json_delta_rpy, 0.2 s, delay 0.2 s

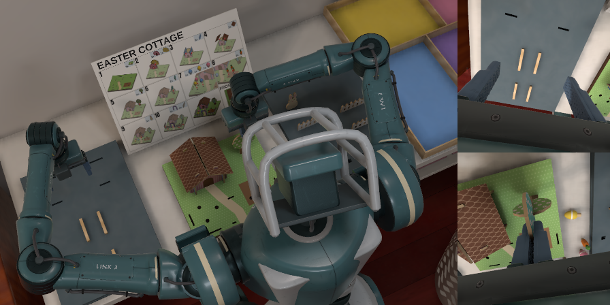R 415 -43 149, 0 0 -100, 0 -100 0, 3. L 451 419 216, 0 0 -100, 1 -100 0, 90. Base. Camera -360 291 1614, 45 -16 -88, -41 -91 -4

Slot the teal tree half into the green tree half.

{"right": {"grip": 0.00}}
